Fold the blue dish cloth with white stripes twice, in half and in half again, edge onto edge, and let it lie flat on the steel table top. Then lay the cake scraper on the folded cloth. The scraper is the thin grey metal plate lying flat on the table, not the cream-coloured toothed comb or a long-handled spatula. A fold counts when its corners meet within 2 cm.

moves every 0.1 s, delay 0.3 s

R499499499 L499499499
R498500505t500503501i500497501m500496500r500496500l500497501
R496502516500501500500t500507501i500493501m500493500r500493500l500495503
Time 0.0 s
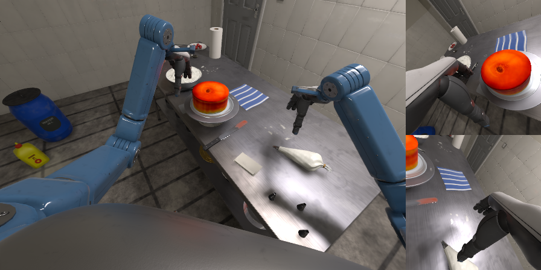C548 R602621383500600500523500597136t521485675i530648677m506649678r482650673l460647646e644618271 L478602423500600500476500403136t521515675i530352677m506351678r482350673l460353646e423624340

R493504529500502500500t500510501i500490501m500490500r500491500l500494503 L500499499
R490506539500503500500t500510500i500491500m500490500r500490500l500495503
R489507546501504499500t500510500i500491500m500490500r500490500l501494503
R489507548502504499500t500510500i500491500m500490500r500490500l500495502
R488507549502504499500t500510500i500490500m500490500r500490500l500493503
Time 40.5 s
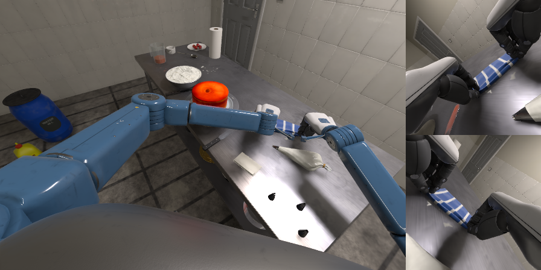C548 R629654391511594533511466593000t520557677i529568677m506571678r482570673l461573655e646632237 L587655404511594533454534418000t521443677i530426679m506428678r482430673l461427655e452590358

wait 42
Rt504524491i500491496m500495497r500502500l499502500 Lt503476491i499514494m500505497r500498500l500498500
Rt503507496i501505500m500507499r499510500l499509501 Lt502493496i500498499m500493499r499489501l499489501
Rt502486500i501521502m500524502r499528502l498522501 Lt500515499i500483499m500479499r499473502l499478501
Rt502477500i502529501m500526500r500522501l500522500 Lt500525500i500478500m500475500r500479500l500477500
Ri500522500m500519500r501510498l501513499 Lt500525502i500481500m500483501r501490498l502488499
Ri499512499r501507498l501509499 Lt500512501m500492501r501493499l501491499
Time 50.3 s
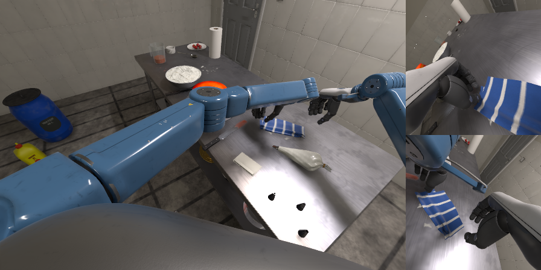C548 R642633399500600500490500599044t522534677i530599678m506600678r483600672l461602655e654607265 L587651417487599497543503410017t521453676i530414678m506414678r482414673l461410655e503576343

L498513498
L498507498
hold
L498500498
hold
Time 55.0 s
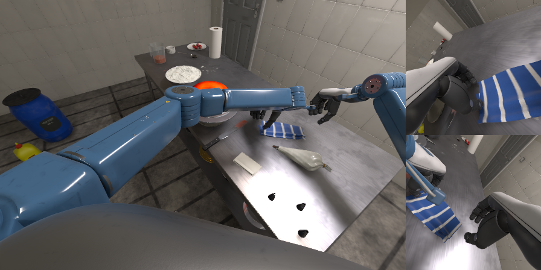C548 R642633399500600500490500599044t522534677i530599678m506600678r483600672l461602655e654607265 L585654412488599502507503400053t521471677i530396678m506397678r482396673l460393655e483580353

L499498499
L499498498t500499500i500501500m500501500r500503500l501501500
L498498497500497500500t500495500i500504500m500505500r500506500l501505500
L497498495499493500500t500492500i500508500m500508500r500509500l500508500
L497498494498491499500t500490500i500510500m500510500r500510500l500510500
L497499494498491499500t500490500i500510500m500510500r500506500l500510500
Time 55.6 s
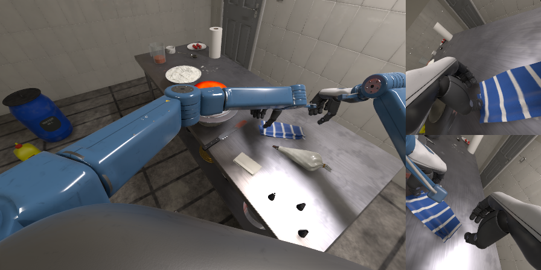C548 R642633399500600500490500599044t522534677i530599678m506600678r483600672l461602655e654607265 L585653412487599502507503400052t521471676i530397678m506397678r482397673l461394655e483580353

L497499495498490500500t500491500i500504500m500504500r500506500l500505500
L497499494498490500500t500497500i500505500m500504500l500504500
L497498494498491500500t500497500i500504500
L497499494499491500500t501494498i500504499
L497499494499491500500t500500501i500501500
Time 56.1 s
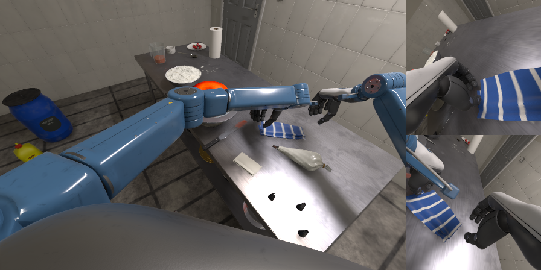C548 R642633399500600500490500599044t522534677i530599678m506600678r483600672l461602655e654607265 L584653409489599497523500403025t521457676i530409678m506411678r482409673l461407655e487581351

L497500494498492500500t500499500i500501500
L497501495498492500500t500491498i500505499m500503499e513498493
L498504495499493500500t500498499i500501500m500501500
L498508497499496500500t500503501i500498501
L498511498499498500500i500497501m500499501
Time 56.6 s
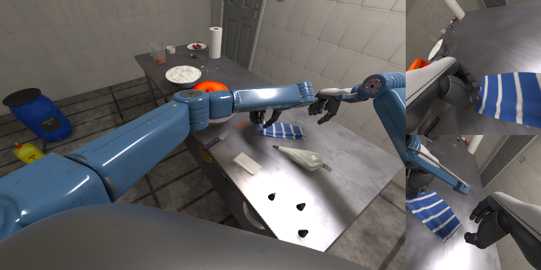C548 R642633399500600500490500599044t522534677i530599678m506600678r483600672l461602655e654607265 L583653407490599492539496408019t522454677i530413678m506413678r482412673l461409655e491582349

L497507499
hold
L499499498
hold
L499499499
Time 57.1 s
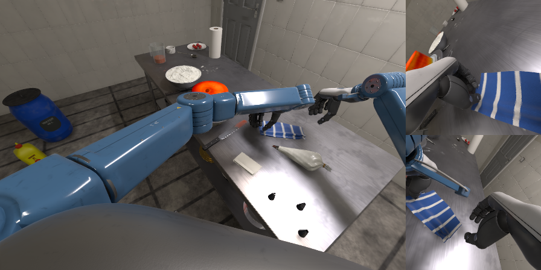C548 R642633399500600500490500599044t522534677i530599678m506600678r483600672l461602655e654607265 L583657405491599490545495411018t522453677i530414678m506414678r482412673l461409655e493583347

L498500499
L498501499
Li500499500
hold
L499501498
hold
Li500498501
L498502499
hold
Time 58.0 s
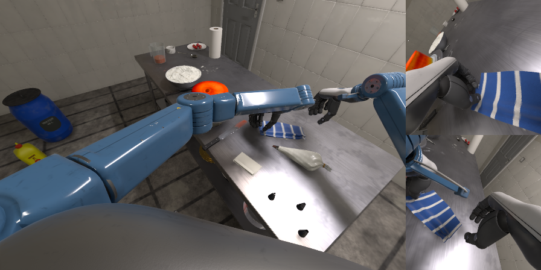C548 R642633399500600500490500599044t522534677i530599678m506600678r483600672l461602655e654607265 L583657405491599490545495411018t522453677i530414678m506414678r482412673l461409655e493583347

hold
Lt500502500i500496501m500499500r500499500l500499500
L499502498501501500500t500505500i501492501m500495500r500496500l500496500
L499502497501502501500t500508500i501487501m500492500r500493500l500492500
L498502497501503501500i501486501m500493500r500494500
L498501498501504500500t500504500i500487501
L497502498500504500500i500490501
L497502498500504500500
L497501498499504500500i500496501
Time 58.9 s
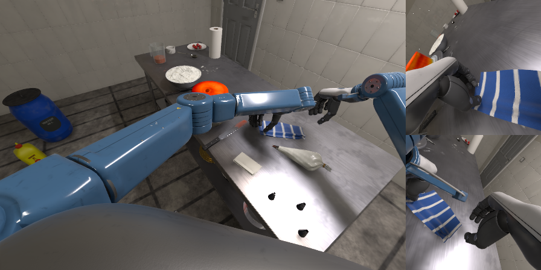C548 R642633399500600500490500599044t522534677i530599678m506600678r483600672l461602655e654607265 L583657405490599492543497410033t521461677i530407678m506406678r482405673l461402655e493583348

L498501498499504500500i500497501
L498502498499503500500i500499501
L498502498500503500500i500500501
L498502498499504500500i500501500
L498502497499504500500i501502500
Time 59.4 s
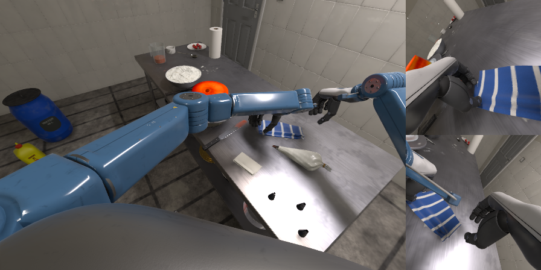C548 R642633399500600500490500599044t522534677i530599678m506600678r483600672l461602655e654607265 L583657404489599494536498407038t521462677i530400678m505405678r482404673l461401655e489583349

L498501497499504499500i501503500
L498501496499504499500i500504500
L498502497499504500500i500504500
L498502497499504500500
Li500503499
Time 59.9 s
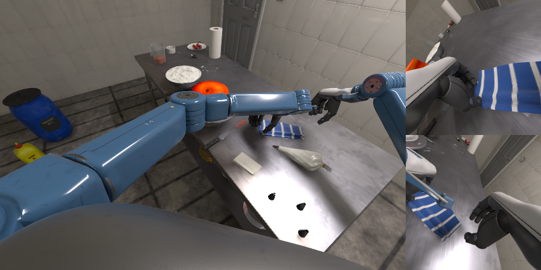C548 R642633399500600500490500599044t522534677i530599678m506600678r483600672l461602655e654607265 L583657404489599495530499404038t521462677i530401679m505405678r482404673l461401655e487584350

L498501498
hold
Li500501500
Lt500498500m500502500r500503500l500502500
L499501500499498500500t500495500i500504500m500506500r500506500l500505500
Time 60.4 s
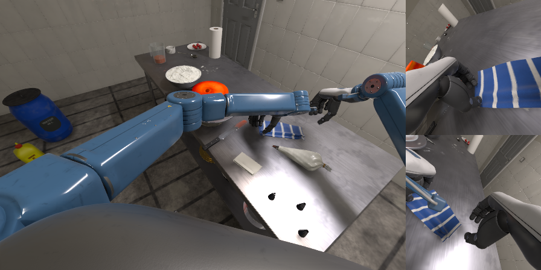C548 R642633399500600500490500599044t522534677i530599678m506600678r483600672l461602655e654607265 L582657403489599496525499403036t521462677i530406678m505405678r482404673l461401655e485584351

L499501500499497500500t500495500r500506500l500505500
L499501500499496500500t500495500i500504501m500506500r500506499l500506500
L498502500499496500500t500496500i500504501m500504500l500505500
L498502501499495500500t500496500i500504500r500502500
L498502501499495500500t501487497i500507498m500504499r500504500l500505500
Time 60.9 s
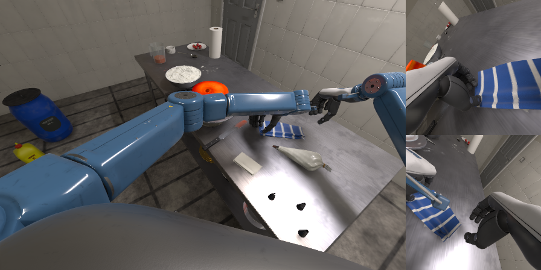C548 R642633399500600500490500599044t522534677i530599678m506600678r483600672l461602655e654607265 L583657403489599495527498404027t521458677i530409678m506410678r482410673l461406655e486584351

L499502500498496500500t502476492i499512496m500508497r500506500l500506500
L499501500498496500500
L499500500499495499500t500495498i500503499m500503499r500503500l501503500
L498500501500495499500t500503502i500500501m500499501
L499500501499496500500t500507503i500498501r500501500l500501500
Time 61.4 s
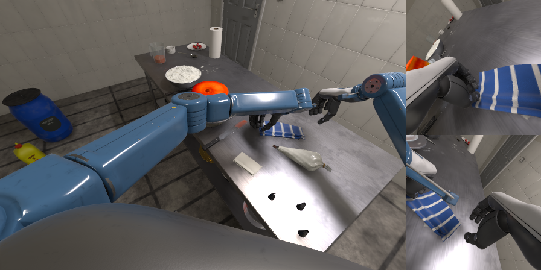C548 R642633399500600500490500599044t522534677i530599678m506600678r483600672l461602655e654607265 L583657404490599492535496406002t523442673i529419676m506418677r482417673l460414655e489584349

L499501501499496500500t500507502m500499501r500502500l500502500
R499499499 L499501501499495500500t500505502r500502500
L498501501500495500500t499504502i501496502
L499501501500496500500t500503501i501495502
L499501501499496500500m500500501r500501500l500501500
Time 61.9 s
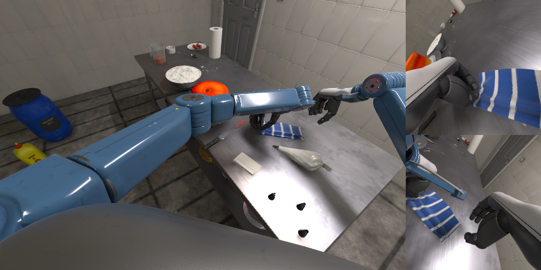C548 R642633399500600500490500599044t522534677i530599678m506600678r483600672l461602655e654607265 L583658405491599490542494410001t522443674i529422676m506420677r482421673l461418655e492584348

Lt500501500
hold
Lt500501501
hold
L498501499501500500500
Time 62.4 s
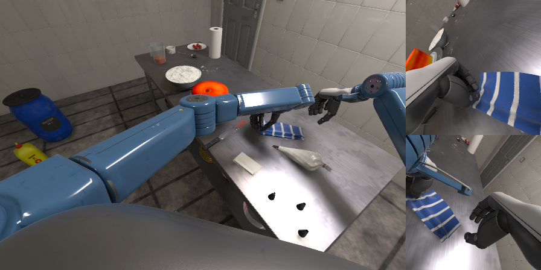C548 R642633399500600500490500599044t522534677i530599678m506600678r483600672l461602655e654607265 L583658406492599488549493413005t522448676i529422675m505419678r482422672l461420655e495584346

L498501499504500501500r500501500l500501500
L498502499506500503500m500501500
L498502499505501502500i500496502
L498503499
hold
Lr500501500l500501500
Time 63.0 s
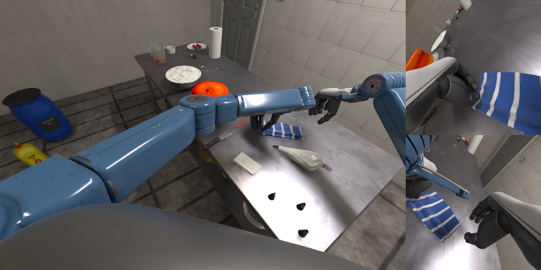C548 R642633399500600500490500599044t522534677i530599678m506600678r483600672l461602655e654607265 L583657406490599493549498413008t521449677i530420676m505420678r482423672l461421655e495584346

hold
hold
Li500498501m500499500r500498500l500498500
L497503499500502501500t500505500i500494501m500494500r500491501l499492500
L497503498500504501500t500510500i500489501m500489500r500485500l499487500
L497503498500504501500t500511500i500487501m500488500r500485500l499486500
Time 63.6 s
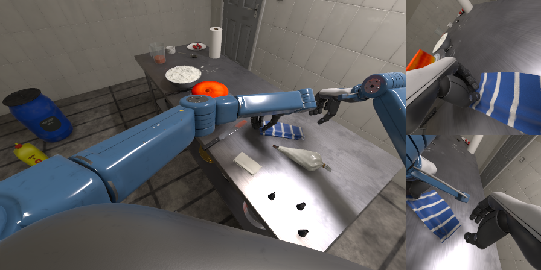C548 R642633399500600500490500599044t522534677i530599678m506600678r483600672l461602655e654607265 L583657406490599495548500412008t521449677i529419677m505420678r482424672l461422655e495584346

L497503497500504500500t500511500i501488501m500493500l501490500
L497502497500504500500t500509501i501489502
L497502498500504500500t500508501i501490502
L497502499500504501500i500491502
L497503499500504501500i500491502
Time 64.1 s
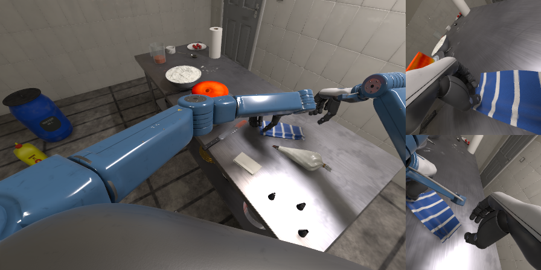C548 R642633399500600500490500599044t522534677i530599678m506600678r483600672l461602655e654607265 L583658405489599495543501410026t521457676i529412677m505407678r482407673l460405655e493584347

L497503498500504500500t500502501i500494501r500501500
L497503498499504500500t500496500i500500501m500501500r500505500l500504500
L497503498499504500500t500490498i500504499m500503499l500505500
L497503498500504500500t500488497i500506499m500504499r500504500
L498503497500504500500t500493498r500502500l500503500
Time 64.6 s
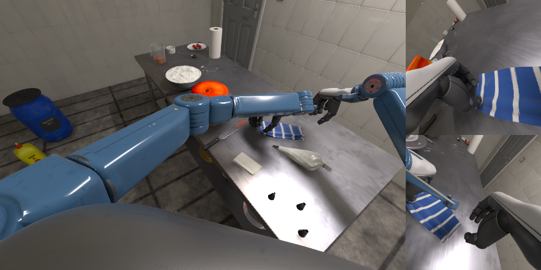C548 R642633399500600500490500599044t522534677i530599678m506600678r483600672l461602655e654607265 L582657405488599497536501407033t522461676i530407677m505407678r482406673l461404655e490585349

L499502496499504500500t500500501i500501500m500501500r500502500
L499502496499504500500t500504502i500499501
L498502496499504500500t500505502r500502500l500501500
L498502496499504500500l500502500
L498503497499503500500r500502500
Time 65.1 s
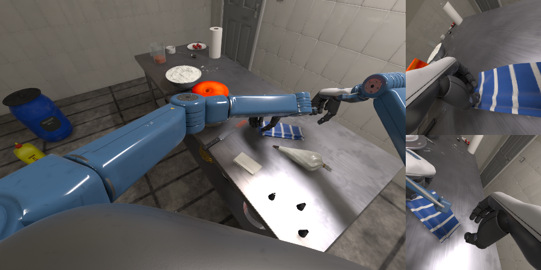C548 R642633399500600500490500599044t522534677i530599678m506600678r483600672l461602655e654607265 L582658404488599498530502405018t522450674i529411677m505411677r482412673l461410655e487585350

Lt500502500
hold
Lt499503501
Lm500500501
L499496499
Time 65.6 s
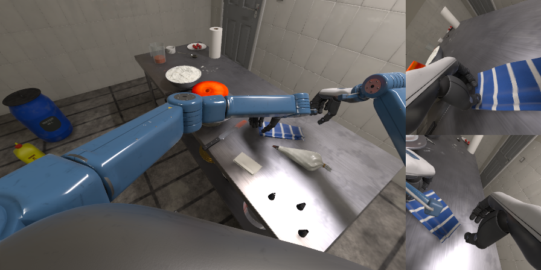C548 R642633399500600500490500599044t522534677i530599678m506600678r483600672l461602655e654607265 L582657403488599499525502403023t522454676i529409678m505411677r482415673l461412655e485585351

L499491499
L499486499m500501500r500501500l500501500
L498484498t500502500i500499501m500498500r500493500l500493500
L498487498t500504500i500497501m500496500r500491500l500491500
Lr500492500
L499498499
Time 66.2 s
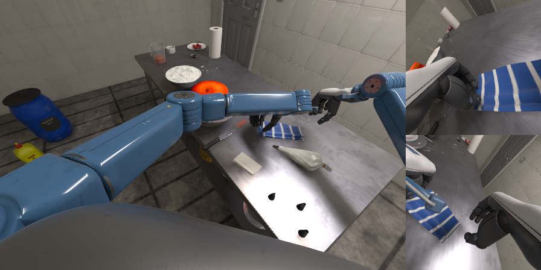C548 R642633399500600500490500599044t522534677i530599678m506600678r483600672l461602655e654607265 L582654403488599498524501403025t521457677i529410678m505411678r482415673l461412655e484584351

hold
hold
L501497499500504499500t500502500i500497499m500498500r500498500l500498500
L503495499500508498500t500506500i500494499m500494500r500495500l500494500
L504494499500510497500t500509500i500491500m500491500r500492500l500491500
L504495500499511497500t500510500i500490500m500490500r500490500l500490500
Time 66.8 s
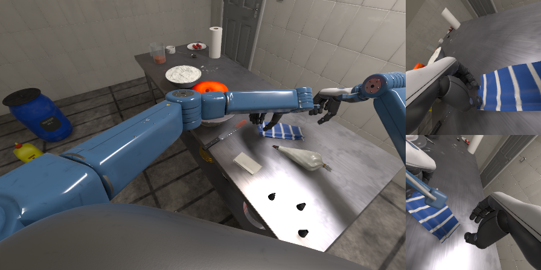C548 R642633399500600500490500599044t522534677i530599678m506600678r483600672l461602655e654607265 L582652403487599498524501403032t521460677i529407679m505407678r482406673l461403655e484583352

L504495500499511497500t500510500i500490500m500490500r500489500l500490500
L505495499500511497500t500511500i500490500m500490500r500489500l500490500e492497504
L505494499500511496500t500511500i500490500m500489500r500490500l501491500
L505494499499511496500t500511500i500489500m500489500r500490500l501494500
L504494499499511496500t500511500i500489500m500490500r500490500l501493500
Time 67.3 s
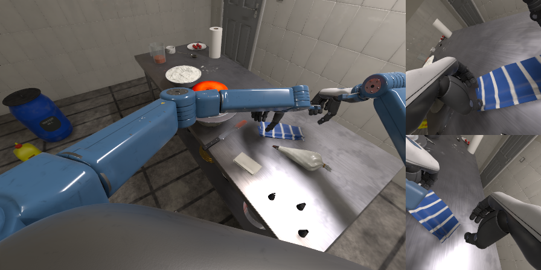C548 R642633399500600500490500599044t522534677i530599678m506600678r483600672l461602655e654607265 L585650403491600499507499400057t521472677i529394678m505394678r482393673l460390656e479582354

L504495499500510497500t500511500i500489500m500490500r500489500l500492499
L504495499500509497500t501510500i500491500m500491500r500490500l500492498
L503496499499508497500l500495499
L501497499t500503500
Ll500498499
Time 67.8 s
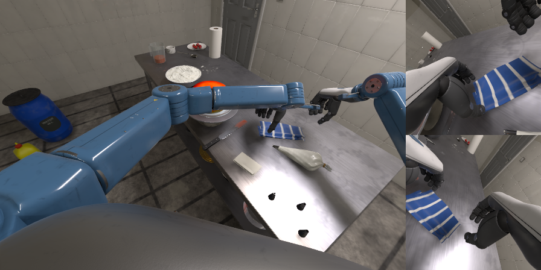C548 R642633399500600500490500599044t522534677i530599678m506600678r483600672l461602655e654607265 L588647403496600500487499401093t521490677i530376678m505377678r482376673l461376655e473581356

L499498499500500499500l500497499
hold
L498500499t500501500i500498500m500498500r500498500l499495498
L499506498t500504500i500496500m500495500r500496500l499496498
L499512498i500496500
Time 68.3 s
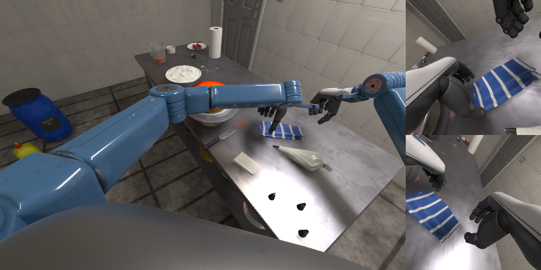C548 R642633399500600500490500599044t522534677i530599678m506600678r483600672l461602655e654607265 L590647403498600499479499402105t521497677i530371678m505371678r482370673l462372654e471581357

L499515498501500500500
L498516498e503506497
L498515497
L498513498
L499507498
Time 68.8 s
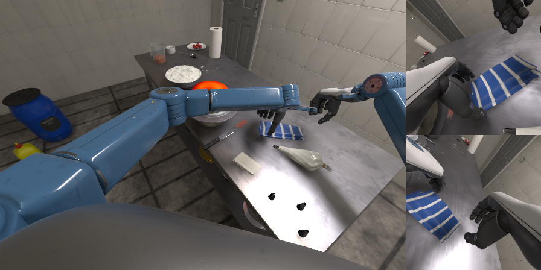C548 R642633399500600500490500599044t522534677i530599678m506600678r483600672l461602655e654607265 L590651403498600500479499402113t521501677i530367678m505366678r482366673l461370654e471584356

L499502499501500499500
L498498500
hold
hold
hold
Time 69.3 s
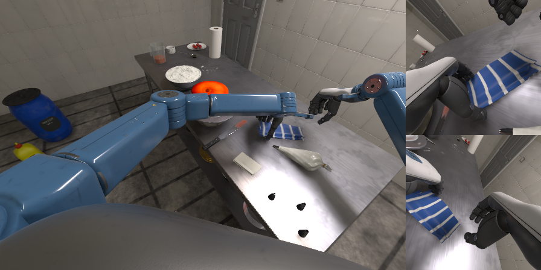C548 R642633399500600500490500599044t522534677i530599678m506600678r483600672l461602655e654607265 L590657402498600500479500402113t521501677i530367678m505366678r482366673l461370654e470586356

L499499499
L499500499
L499501499
L499502499
L499503499m501500500
hold
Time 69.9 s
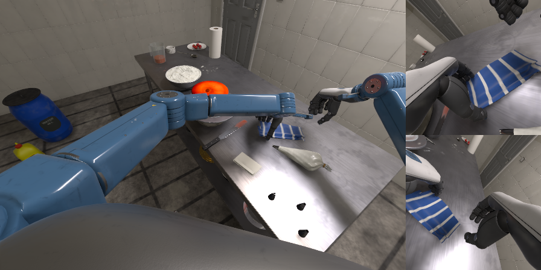C548 R642633399500600500490500599044t522534677i530599678m506600678r483600672l461602655e654607265 L589657402499600501479500402113t521501677i530367678m505366678r482366673l461370654e470586356

hold
hold
L497501496498499500500t500496500i500503500m500504500r500503500l500505501
L496501493497497501500t500493500i500507500m500507500r500506500l499506501
L495501493498496501500t500490500i500510500m500511500r500509500
L495501493498496500500t500490500i500510500m500512501r500510500l499498499
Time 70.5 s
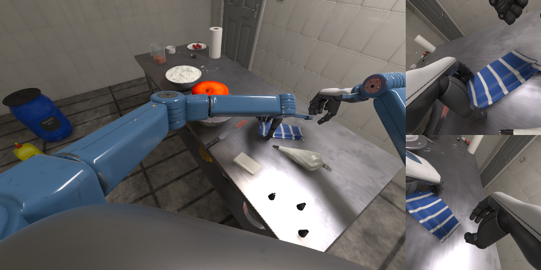C548 R642633399500600500490500599044t522534677i530599678m506600678r483600672l461602655e654607265 L590658402499600501480501402113t521501677i530367678m506366678r482366673l462370654e470587356

L495501494498496500500t500490500i500505500m500505501r500510500l499496498
L495501494498496500500t500496500i500505500m500505501r500504500l499495498
L496501494499496501500t500497500i500504500m500504500r500503500l499490497
L496502495499496501500t501488500i500508500m500505500r500504500l499491498
Lt502473497i500514499m500508499r500506500
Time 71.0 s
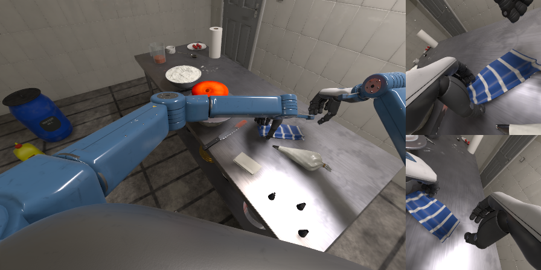C548 R642633399500600500490500599044t522534677i530599678m506600678r483600672l461602655e654607265 L588657400499600500486499401086t521486677i530379678m506379678r482380673l462381657e470587355

L497501498t502471496i500516499m500509499r500506500
Lt500485497i500513499m500509499r500507500l500501500
Lt499499500m500508500r500509500
Lt499505502m500506501r500510500
Lt499506502i500501501r500509500
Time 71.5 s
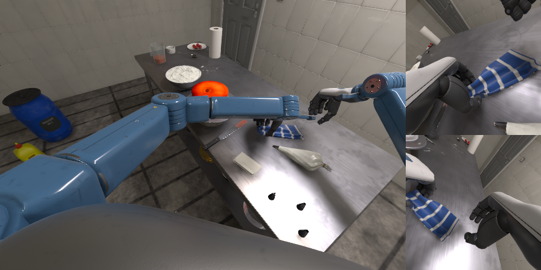C548 R642633399500600500490500599044t522534677i530599678m506600678r483600672l461602655e654607265 L587657398498600499491499400044t523458674i530396677m506390677r482387673l461373655e471588355

Lt499505502m500502501r500506500
Li500501501r500504500
Lt500502500m500502500r500503500
Lt499507500i500501500m500502500r500503500
Lt496526500
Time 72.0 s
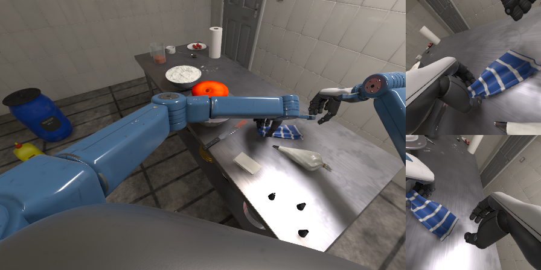C548 R642633399500600500490500599044t522534677i530599678m506600678r483600672l461602655e654607265 L587657398498600499491499400044t522464676i529400678m506398678r482401673l461374655e471588355

hold
hold
hold
hold
hold
hold
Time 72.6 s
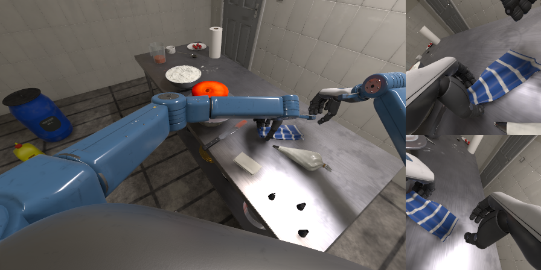C548 R642633399500600500490500599044t522534677i530599678m506600678r483600672l461602655e654607265 L587657398498600499491499400068t518489676i529400678m506400678r482404673l461374655e471588355

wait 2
L499499498500500503500
L500496497501500506500
L502496493501500510500
L503497490501500512500
L502500491501501509500
L500501495
hold
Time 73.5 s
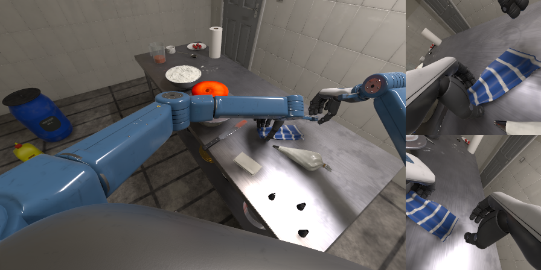C548 R642633399500600500490500599044t522534677i530599678m506600678r483600672l461602655e654607265 L587657397490600500491499400069t517490676i530400678m506400678r482404673l461374655e476586354

hold
hold
hold
L499501499
hold
